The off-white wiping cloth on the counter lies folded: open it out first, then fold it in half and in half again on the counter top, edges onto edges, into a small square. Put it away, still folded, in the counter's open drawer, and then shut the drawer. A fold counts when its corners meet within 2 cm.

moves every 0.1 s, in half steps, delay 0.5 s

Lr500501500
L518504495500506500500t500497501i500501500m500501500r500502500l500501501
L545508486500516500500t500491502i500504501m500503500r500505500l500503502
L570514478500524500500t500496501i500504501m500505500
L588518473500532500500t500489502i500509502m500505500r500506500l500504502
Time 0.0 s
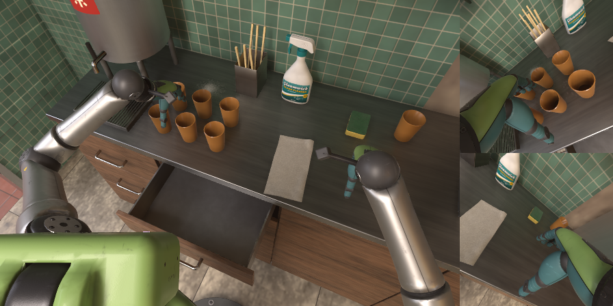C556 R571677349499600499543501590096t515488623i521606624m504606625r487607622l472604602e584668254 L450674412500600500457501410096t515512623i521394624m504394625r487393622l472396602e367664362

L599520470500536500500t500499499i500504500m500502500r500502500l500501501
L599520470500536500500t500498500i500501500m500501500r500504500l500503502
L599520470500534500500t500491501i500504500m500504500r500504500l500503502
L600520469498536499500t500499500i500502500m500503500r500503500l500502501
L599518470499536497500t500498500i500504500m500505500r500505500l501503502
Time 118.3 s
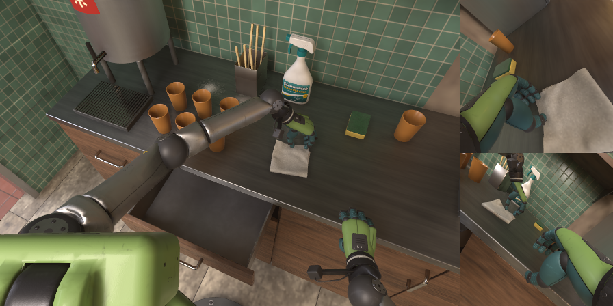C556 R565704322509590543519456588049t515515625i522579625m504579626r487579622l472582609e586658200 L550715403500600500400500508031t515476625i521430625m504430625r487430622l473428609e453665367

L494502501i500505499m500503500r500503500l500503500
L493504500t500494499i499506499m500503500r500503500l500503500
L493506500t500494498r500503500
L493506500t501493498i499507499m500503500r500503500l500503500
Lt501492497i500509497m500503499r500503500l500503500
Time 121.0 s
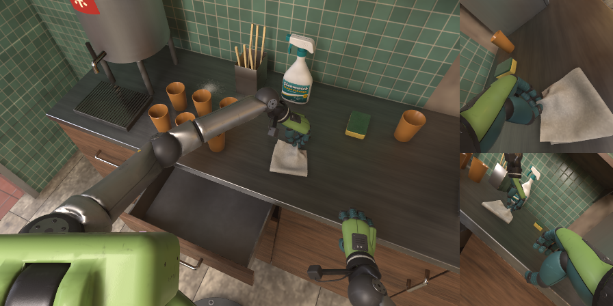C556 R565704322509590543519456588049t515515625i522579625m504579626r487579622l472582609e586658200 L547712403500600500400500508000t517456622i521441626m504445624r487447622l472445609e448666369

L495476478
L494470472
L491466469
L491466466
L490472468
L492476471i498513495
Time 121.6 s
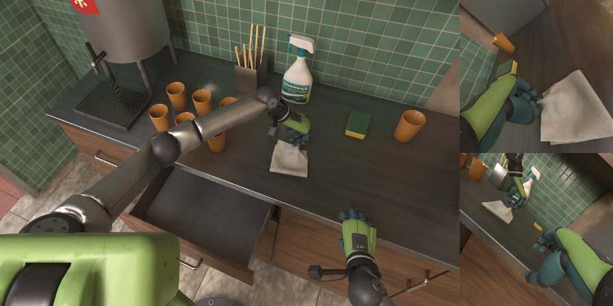C556 R565704322509590543519456588049t515515625i522579625m504579626r487579622l472582609e585658200 L547709400500600501400500508000t517455622i522441626m505446624r487449622l473447609e446666370

L495484482
hold
hold
L500500500
hold
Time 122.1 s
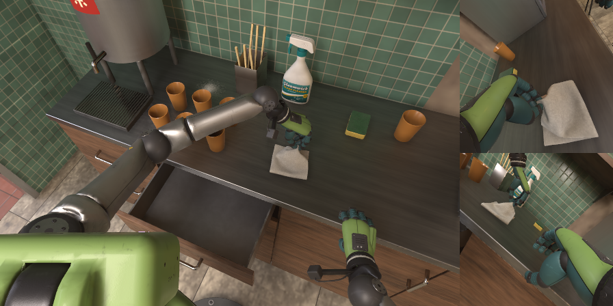C556 R565704322509590543519456588049t515515625i522579625m504579626r487579622l472582609e586658200 L544701392500600501400500508000t517455622i522441626m505446624r487449622l473447609e440666372

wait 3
L502502504501500510500
L505506510502500520500
L509510515502500527500
L509516520503500533500
L511520521502500534500
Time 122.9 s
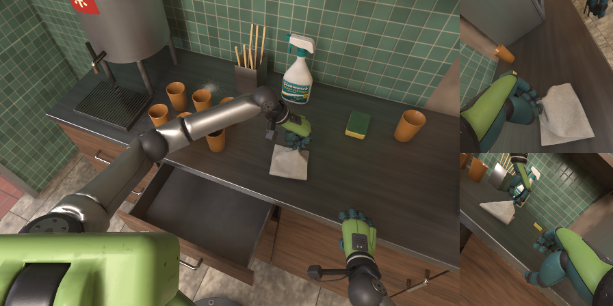C556 R565704322509590543519456588049t515515625i522579625m504579626r487579622l472582609e586658200 L544700390500600500400500508000t517455622i521441626m505447624r487449622l473447609e440665372

L510524518503500533500
L508524514505502527500
L507520511503502521500
L503512507501500513500
hold
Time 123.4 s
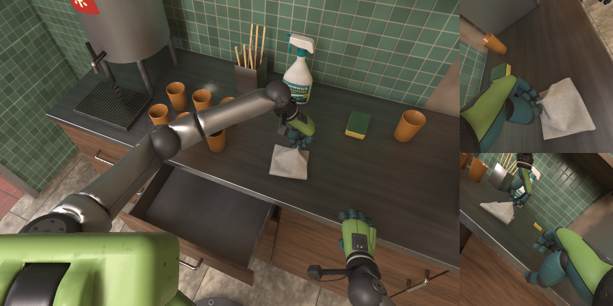C556 R565704322509590543519456588049t515515625i522579625m504579626r487579622l472582609e586659200 L545703394477597502403477508000t517456622i521441626m505447624r487449622l473447609e456657368

hold
hold
hold
hold
L499502502499500490500e470508521
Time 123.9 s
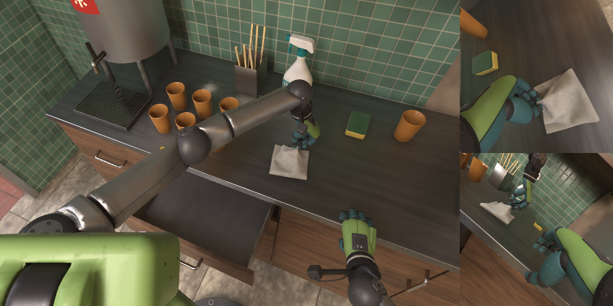C556 R565704322509590543519456588049t515515625i522579625m504579626r487579622l472582609e586658200 L545707397459591503409459508000t517456622i521441626m505447624r487449622l473447609e471651359

L499502502498500480500e445520539
L496502502498500473500
L499502502497500467500
L498502503497500467500
L496502502497500467500
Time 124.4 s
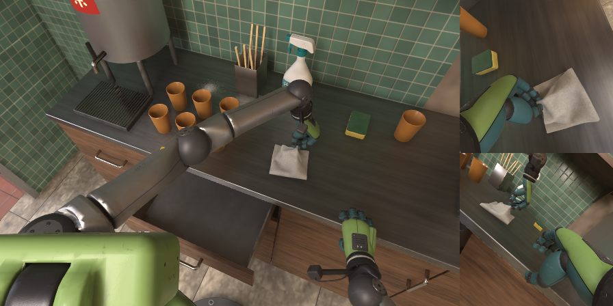C556 R565704322509590543519456588049t515515625i522579625m504579626r487579622l472582609e585658200 L546707397460592503409460507000t517456622i521441626m505447624r487449622l473447609e468651361

L497502501496500465500
L498502503495498466500
L498504503496498472500
L499502502498500477500
L497502501500500486500
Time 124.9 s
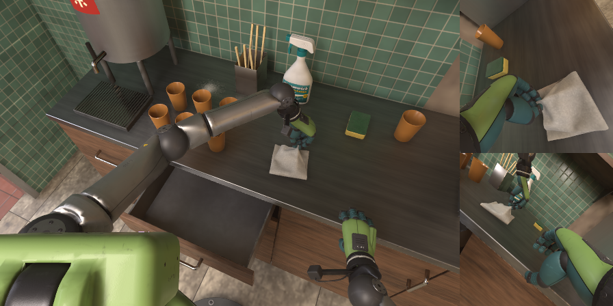C556 R565704322509590543519456588049t515515625i522579625m504579626r487579622l472582609e586658200 L546708398486599502401486508000t517455622i521441626m505447624r487449622l473447609e450661370

L499502502500500496500
hold
L501500498
hold
R500498500
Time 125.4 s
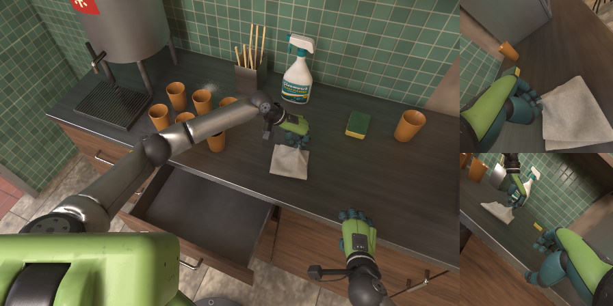C556 R565704322509590543519456588049t515515625i522579625m504579626r487579622l472582609e586658200 L547708398513599499401513508000t517455622i521441626m505447624r487449622l473447609e439670371

R500486500
R500470500
R498456499
R498450499
R500454500
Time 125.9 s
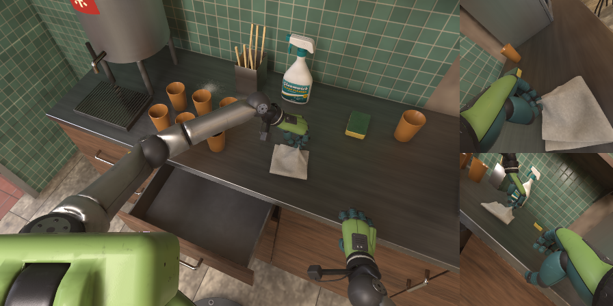C556 R565704322509590543519456588049t515515625i522579625m504579626r487579622l472582609e586658200 L547708398514599499401514508000t517455622i521441626m505447624r487449622l473447609e439670371

R500464500
R500480500
hold
hold
hold
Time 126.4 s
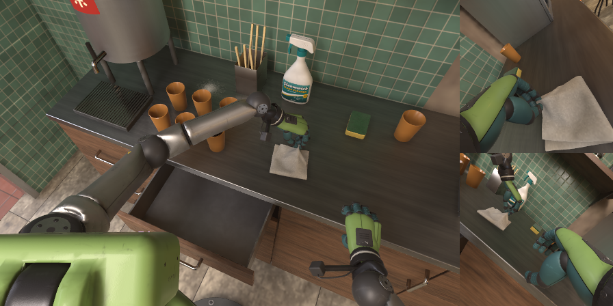C556 R565693322509590543519456588049t515515625i522579625m504579626r487579622l472582609e587654199 L547709398514599499401514508000t517455622i521441626m505447624r487449622l473447609e439670371

L504498498
L508500495
L507504497
L502510501
L494512501499500502500
L489514503500500504500
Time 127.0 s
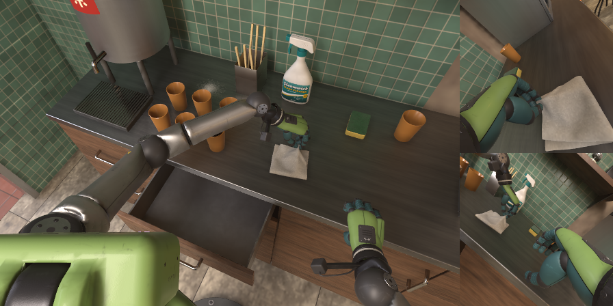C556 R565690322509590543519456588049t515515625i522579625m504579626r487579622l472582609e587653199 L547708398514599499401514508000t517455622i521441626m505447624r487449622l473447609e439670371

L485516505
L485516505500500504500
L489512503501500506500
L493510503501500506500
hold
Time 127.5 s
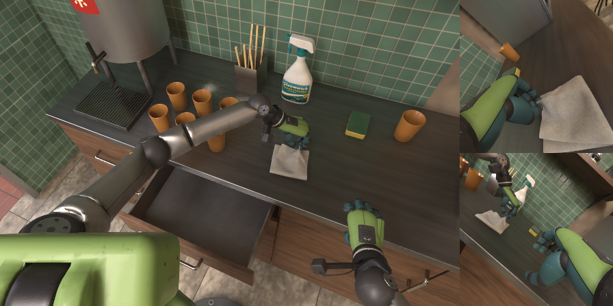C556 R565690322509590543519456588049t515515625i522579625m504579626r487579622l472582609e587653199 L547711398512599499401512508000t517455622i521441626m505447624r487449622l473447609e440671370

hold
hold
hold
Lt500489495i499513496r500499500l500499500
L504502500501500503500t499497499i500508498m500499500r500496500l499496500
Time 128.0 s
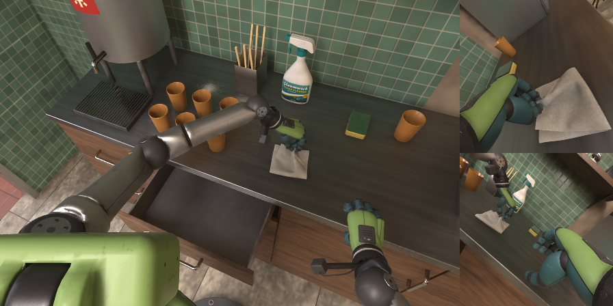C556 R565690322509590543519456588049t515515625i522579625m504579626r487579622l472582609e587653199 L544714399508600499401508508000t517455622i521441626m505447624r487449622l473447609e439671370

L510502499500500504500t498508502i500501499m499493501r500492500l500495500
L511502497500500504500t498511502i500498499m499492501l499491500
L510502499501500506500t498513502i500496499m499492501r500492500l499492500
L510500499t499512502i500494501m500494501r500494500l500493500
L508500498501500503500t500508501i500495501m500496501r500494500l501494500
L506502499501500506500i500496500m500496500r500495500l501495500
L507502500501500506500t501504500i500496500m500496500r500495500l500495500
L507504500500500504500t500505500i500496500m500496500r500496500l500496500
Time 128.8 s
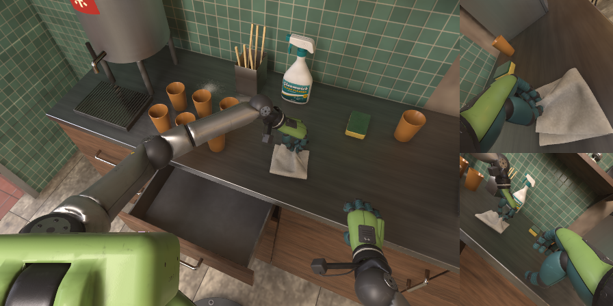C556 R565690322509590543519456588049t515515625i522579625m504579626r487579622l472582609e587653199 L545714399505600499400505508007t515463623i521441625m504441625r487442622l472440609e443669370

L506504502t501505500i500496500m500497500r500497500l500496500
L506504499t501505500i500496500m500497500r500497500l500497500
L503504499502500501500t500505500
hold
L500502500
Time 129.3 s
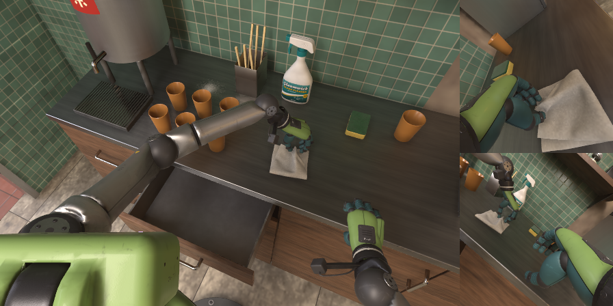C556 R565690322509590543519456588049t515515625i522579625m504579626r487579622l472582609e587653199 L548714399501600500400501508025t515474625i521434625m504433625r487433622l472431609e447668369

Lt501502500
hold
Lt501501500
hold
L500498500498500499500t500499500i500501500m500501500r500502500l500502500
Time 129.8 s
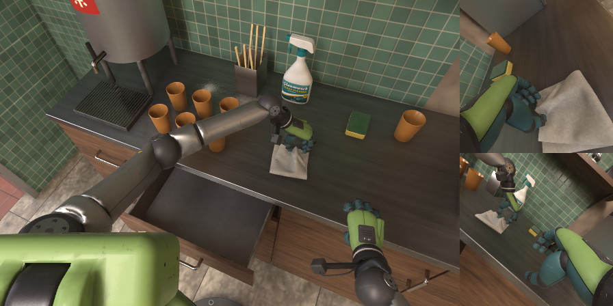C556 R565690322509590543519456588049t515515625i522579625m504579626r487579622l472582609e587653199 L548715399500600501400500508033t515478624i521430625m504430625r487429622l472428609e448667368

L498492499499500497500t500493499i500504499m500502499r500506500l500506500
L496488500500500496500t501486498i500507499m500504499
L496490500499500494500t502480495i499510497m500506498
L496494500499500494500t501487497i500507499r500503500l500503500
L496498500500500496500t499505502i500500501m500502501r500501500l500501500
L496500500t498508504i500498502m500502502r500503500l500503500
L496502500t499506503i500500501
L496500500498500499500i500501500m501500500r500504500l500504500
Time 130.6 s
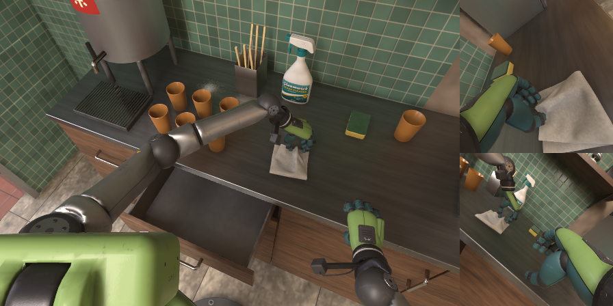C556 R565690322509590543519456588049t515515625i522579625m504579626r487579622l472582609e587653199 L548713398502600500400502508021t516469623i521435625m504433625r487435622l472433609e446668369

L497500501t501489497i500506499m500503499r500505500l500504500
Lt500499500i500499500m500501500r500502500l500501500
Lt501493498i500503499m500503499r500503500l500502500
Lt501489496i500505498m500505498l500502500
Lt502483494i500509497m500506498
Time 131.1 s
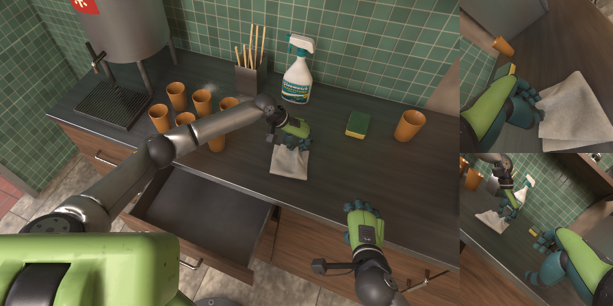C556 R565690322509590543519456588049t515515625i522579625m504579626r487579622l472582609e587653199 L547713398505600500400505508015t515468624i521438625m504437626r487438622l472436609e443669370

Lt501487495
Lr500501500l500501500
Lt501489496i499508498m500502500r500502500l500502500
L500498500499500497500
L500494500500500493500t501488495i499509497m500502499
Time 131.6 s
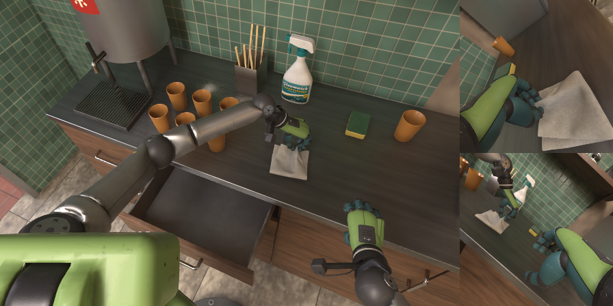C556 R565690322509590543519456588049t515515625i522579625m504579626r487579622l472582609e587653199 L547713398505600500400505508001t516458621i521442624m504441624r487443622l472440609e443669370

L503490499500500488500t501487495i499510497m501503499r500502500l501502500
L511488497500500488500
L521490492499500490500
L525496490500500493500i500511496m500503499r500501500l500501500
L524502492t502486494
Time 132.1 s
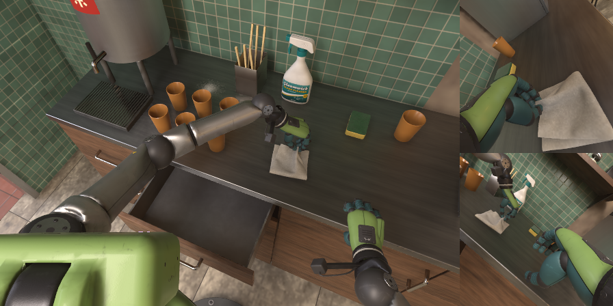C556 R565690322509590543519456588049t515515625i522579625m504579626r487579622l472582609e587653199 L547712398507600499401507508000t516457622i521442625m504444624r487445622l472443609e442670370

L519506496500500500500l500501500
L511508497499500502500m500503499r500501500
L500510500500500504500
L493512503502500508500
L493512503502500508500
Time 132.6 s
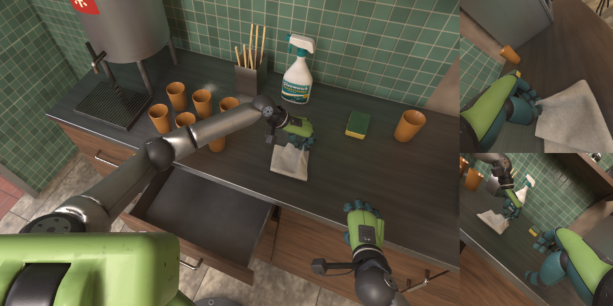C556 R565690322509590543519456588049t515515625i522579625m504579626r487579622l472582609e587653199 L552710397515599499401515508000t516457622i521442625m504445624r487447622l473445609e444671368

L494508501501500510500
L494506501
L497502501501500503500
hold
hold
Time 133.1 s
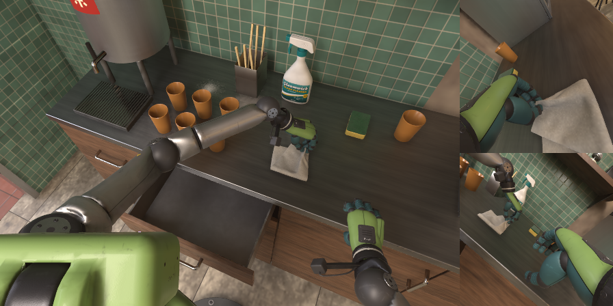C556 R565690322509590543519456588049t515515625i522579625m504579626r487579622l472582609e587653199 L552713397510599500401510508000t516457622i521442625m504447623r487448622l473446609e447670368

hold
L500502500
L500504500
L500506500499500502500t501488495i499510497m500501500
L499502502501500503500t500496499i499506499m500498501r500497500l500497500
L497502501501500503500t499507502i500499500m500493502r500492500l499492500
L494504501t499511502i500497500m500492502
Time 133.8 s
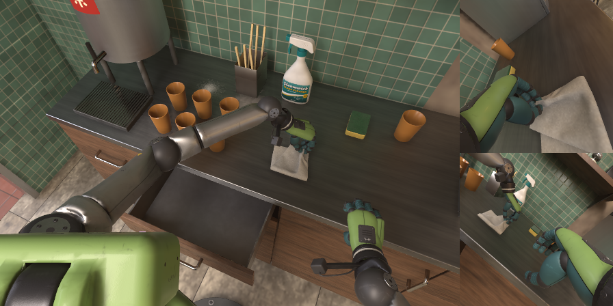C556 R565690322509590543519456588049t515515625i522579625m504579626r487579622l472582609e587653199 L551714397507600500401507508000t516457622i521442625m504447623r487448622l473446609e447670368

L494504501t500512502i500495500m500491501r500492500l500493500
L493502500t500513501i500494500r500494500l501494500
L493504500t500511501i500494500
L493504500t500512500i500492500m500496500r500495500l500495500
L494504501499500502500t500512500i500492500m500496500r500495500l500496500
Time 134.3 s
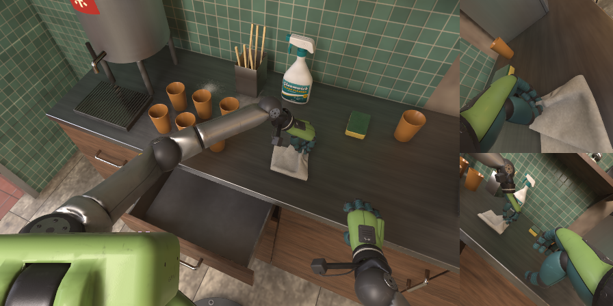C556 R565690322509590543519456588049t515515625i522579625m504579626r487579622l472582609e587653199 L551715397505600500400505508002t515459623i521442625m504443625r487443622l472441609e448669368

L494504501500500504500t500512500i500493500m500495500r500495500l500495500
L494504501t500512500m500495500r500495500l500494500
L493504500t501510500m500495500r500495500l500495500
R500500500 L491504499t501510500i500497500m500494500r500494500l500494500
L493504500t501508501
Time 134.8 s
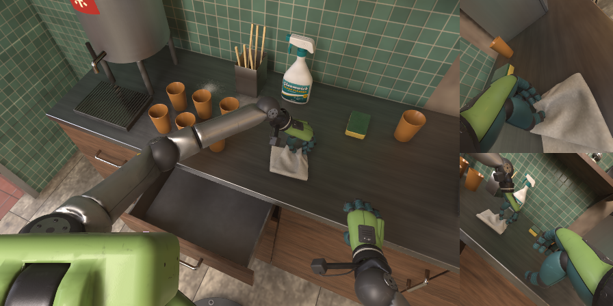C556 R565690322509590543519456588049t515515625i522579625m504579626r487579622l472582609e587653199 L549715397505600500400505508024t515473624i521433625m504435625r487434622l473432609e446670368

L493504500t501508501i500496500m500495500r500495500l500495500
L493504500t500505501
L493506503t500505500i500496500m500496500r500496500l500496500
L494506501m500497500
L494504501t500503500
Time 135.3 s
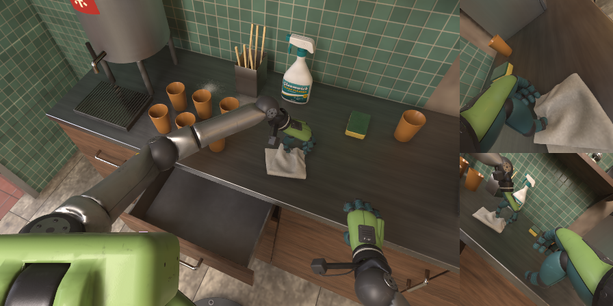C556 R565690322509590543519456588049t515515625i522579625m504579626r487579622l472582609e587653199 L548715397503600500400503508044t515486623i521426625m504427625r487426622l473424609e445670369

Lt500501500
hold
Lt500499501
Lt500498501
Lt500497501
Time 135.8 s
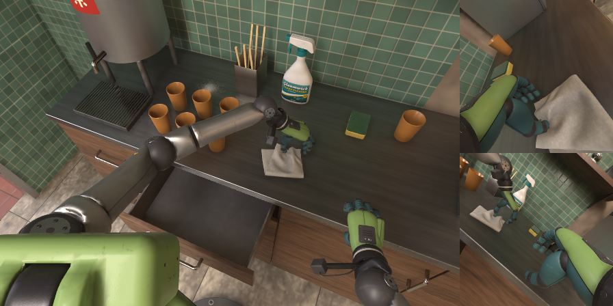C556 R565690322509590543519456588049t515515625i522579625m504579626r487579622l472582609e587653199 L546715397503600500400503508054t515490624i521421625m504421625r487421622l473419610e444670369

hold
L500498500500496500500t500499500r500501500l500501500
L501482498499490502500t500494499i500503500m500501500r500505500l500505500
L502468501498484503500t500498499i500502500m500502500r500502500l500501500
L497460505497478505500t500499500i500500501m500501500r500502500l500502500
L493470507495472508500t500494500i500503500m500503500r500504500l500504500
L489482510495470508500t500498500i500502500m500502500r501500500l500501500
L488494511496470510500i500501500m500501500r500501500l500501500
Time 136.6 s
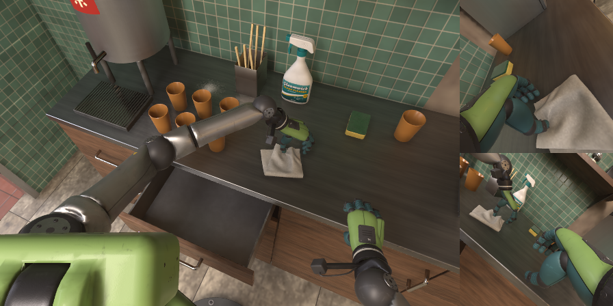C556 R565690322509590543519456588049t515515625i522579625m504579626r487579622l472582609e587653199 L546714397502600500400502506053t515489625i521421625m504421625r487421622l473419610e443669370

L485498512496468510500t500494500i500504500m500502500
L484498514495468511500t500498500i500502500r500502500l500501500
L483498515495468511500t500496500
L483498515495468508500t500491498i500505499m500504499r500502500l500502500
L484498514495468508500t500499500i500501500m500501500
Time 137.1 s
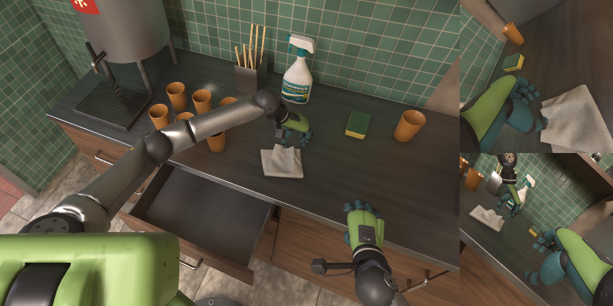C556 R565690322509590543519456588049t515515625i522579625m504579626r487579622l472582609e587653199 L544707399496600496402495482043t515483624i521424625m504424625r488425622l472423610e442666372

L484498514496468510500t500495500i500503500m500501500r500502500l500503500
L484500514495468511500t500502501i500500501m500501501l500501500e505484503
L483500515495468511500t500499500m500500501r500503500l500503500
L483498515496468510500t500493498i500505499m500503499
L484502514496468510500t500499500i500502500m500504500r500502500l500503500
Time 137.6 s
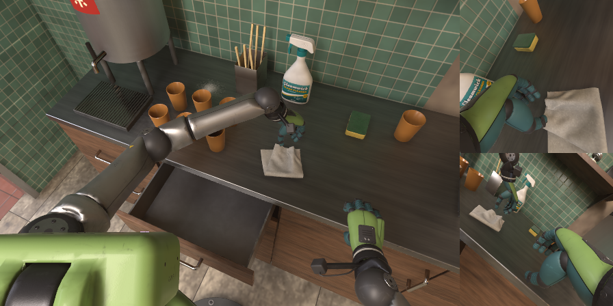C556 R565690322509590543519456588049t515515625i522579625m504579626r487579622l472582609e587653199 L539706403490599489413485453033t515476624i521429625m504427625r487427622l472424610e442664372

L487506513495470511500t500496499i500504499m500502499
L492510509495472508500t500503501i500499500m500501500
L496516502496476507500t500498500i500502500m500501500
L497516501498484506500t501492498i500505499m500503499
L500508500t500500501i500500501m500500501
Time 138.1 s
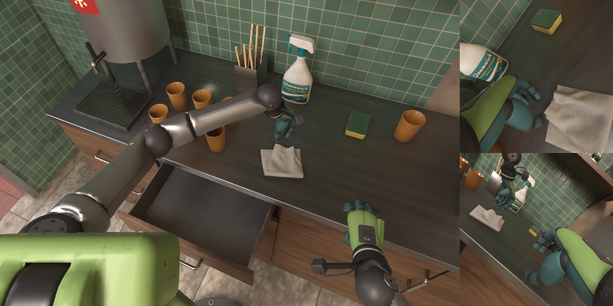C556 R565690322509590543519456588049t515515625i522579625m504579626r487579622l472582609e587653199 L534706406486597480433476429027t515472623i521432625m504429625r487430622l472428610e444661373

L500502500500498500500t500504501i500498500m500500501
hold
Li500498500
L499504497500494500500
L498512492499484502500
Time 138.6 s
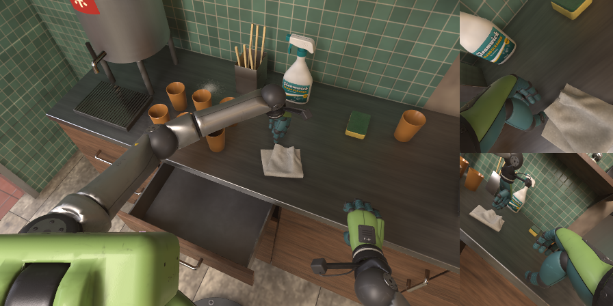C556 R565690322509590543519456588049t515515625i522579625m504579626r487579622l472582609e587653199 L533709408484595474452469418019t516468623i521436625m504432625r487431622l472429610e448660371

L497518486496476502500
L496518483496476502500
L497514486496480502500
L498508492494486501500
L499504494497492501500t500498500i500501500m500502500r500503500l500502500
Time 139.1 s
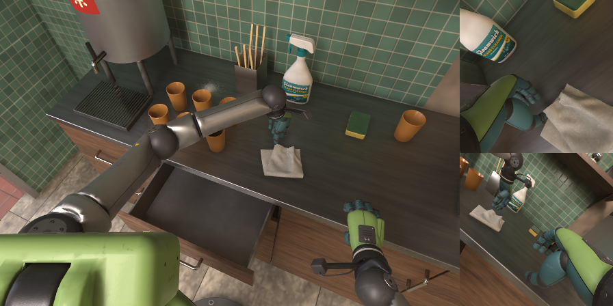C556 R565690322509590543519456588049t515515625i522579625m504579626r487579622l472582609e587653199 L533710407485595473455469416028t515474624i521432625m504431626r487431622l472429610e448661371

L497504493t500491498i500504499m500503499
L496502491506500499500t500495500i500505500m500505499r500505500l500505500
L495502490511500497500t500499500i500501500m500501500r500504500
L495502490512500496500t500496499i500502499m500502499r500505500l500506500
L496500491512500496500t500499500i500503500m500504500r500504500
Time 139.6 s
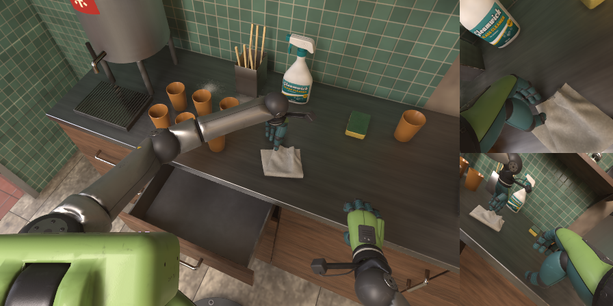C556 R565690322509590543519456588049t515515625i522579625m504579626r487579622l472582609e587653199 L532713404489594467472465411027t515474624i521432625m504432626r487431622l472430610e448663370

L498498492512500496500t500498500r500506500l500506500
L500496493509500496500m500504501e487498506
L500496496507500497500t500498501i500504500m500504500r500506500l501506500
L500496500i500504500m500505500r500506500l501507500
L499496502t500497500i500505500m500505500r500506500
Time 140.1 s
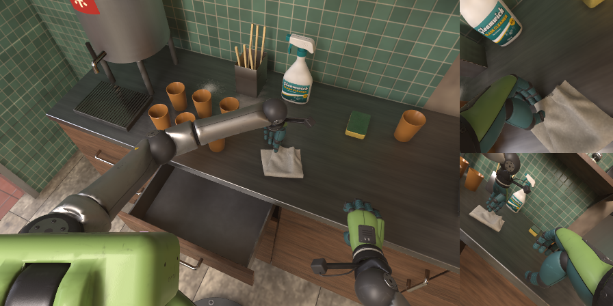C556 R565690322509590543519456588049t515515625i522579625m504579626r487579622l472582609e587653199 L531714402491596474471473408017t515468623i521436625m504435625r487437622l472436610e444666371

L500496500t500495500i500505500m500505500r500506500l500506499
L500494500t500495500i500505500m500505500r500506499l500506499
L500490500500498500500i500505500m500505500
L497484498500492500500t499495500i500505500m500505500l500502500
L492480495500486500500t499495500i500505500m500506500r500501500
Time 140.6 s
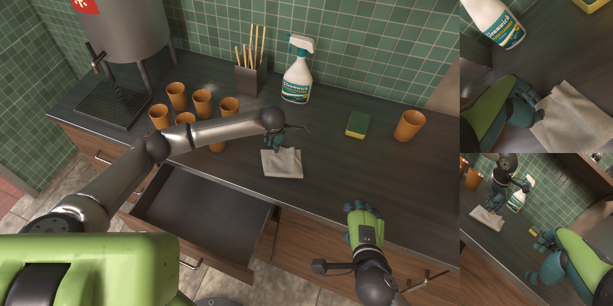C556 R565690322509590543519456588049t515515625i522579625m504579626r487579622l472582609e587653199 L531713401494598481471480407009t515466624i521441625m504443625r487446622l473445610e441666372

L483482494500482500500t499493499i500506498
L478486493499480502500t500492499
L481492493499480502500t500491497i500506498m500504498
L484494495500482500500t501482494i499509497m501506497
L488498497500488500500t502474489i498513494m501509495
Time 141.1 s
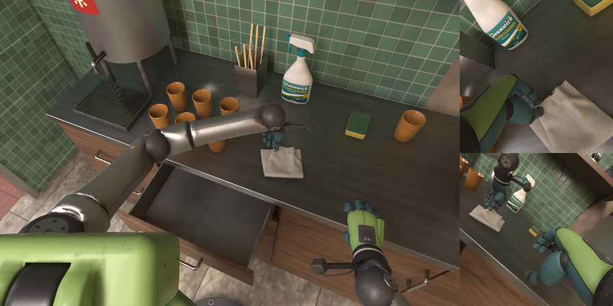C556 R565690322509590543519456588049t515515625i522579625m504579626r487579622l472582609e587653199 L530710400495598480475479406000t515462625i521447626m504449626r487453621l472451609e441665372

Lt502472489i498514494
hold
hold
Li495513494
hold
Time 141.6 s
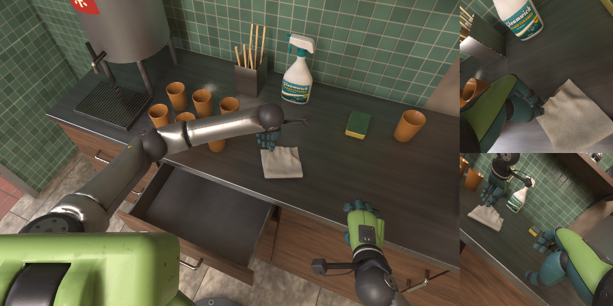C556 R565690322509590543519456588049t515515625i522579625m504579626r487579622l472582609e587653199 L526707399498598480491479403000t515462626i522450626m504451627r487453621l472451609e439665373

hold
Li498515494
hold
hold
hold
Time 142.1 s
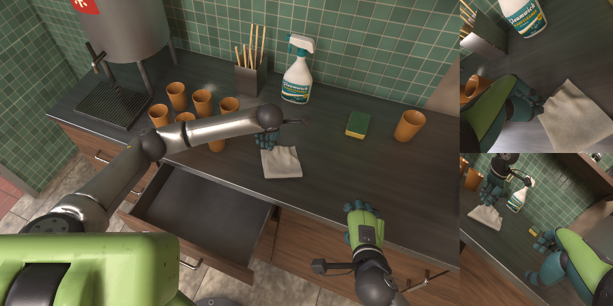C556 R565690322509590543519456588049t515515625i522579625m504579626r487579622l472582609e587653199 L525707399498598479492479402000t515459625i523449626m503451627r487453621l472451609e439665373

Li493511495
hold
hold
Li495513494
hold
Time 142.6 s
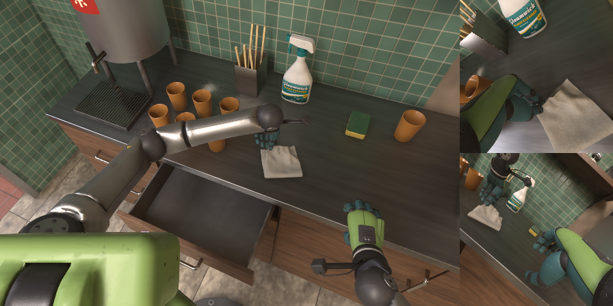C556 R565690322509590543519456588049t515515625i522579625m504579626r487579622l472582609e587653199 L525707399498598479492479402000t514457625i527452625m503449627r487453621l472451609e439665373

hold
hold
Li494512495
hold
hold
Li497514494
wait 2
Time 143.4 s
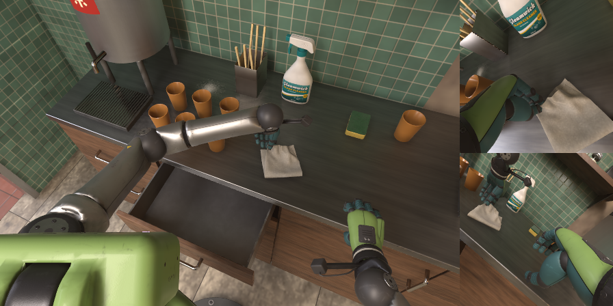C556 R565690322509590543519456588049t515515625i522579625m504579626r487579622l472582609e587653199 L525707399498598479492479402000t513456624i525451625m503448628r487453621l472451609e439665373

hold
hold
hold
hold
hold
